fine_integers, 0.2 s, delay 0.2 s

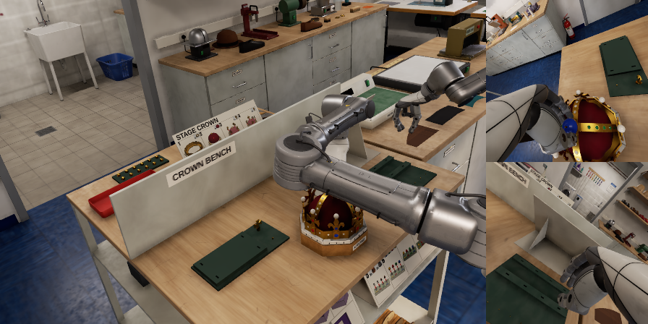R 572 -355 1100, -1 0 -100, 100 0 -1, 20, tips 16 33 134, 26 69 136, 7 69 135, -11 44 71. L 588 37 1073, 15 -30 -94, 50 -80 33, 24, tips 15 -30 134, 26 -71 135, 7 -70 135, -11 -47 60. Base. Camera -81 898 1797, 68 -53 -50, -66 -74 -11
57157,-35534,110040,-22164,-22171,11,2004,1559,3254,13420,2579,6873,13556,692,6882,13509,-1067,4364,7122,58750,3707,107346,27025,7637,927,2367,1526,-3042,13404,2566,-7071,13495,682,-6988,13492,-1083,-4691,6037,0,0,0

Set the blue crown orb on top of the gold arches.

57111,-35541,110056,-22167,-22178,11,1992,1599,3200,13418,2580,6865,13556,703,6907,13516,-1067,4363,7132,58806,3714,107267,27036,7696,992,2503,1524,-2934,13406,2583,-7182,13506,688,-7094,13491,-1082,-4698,6040,4,-2,1
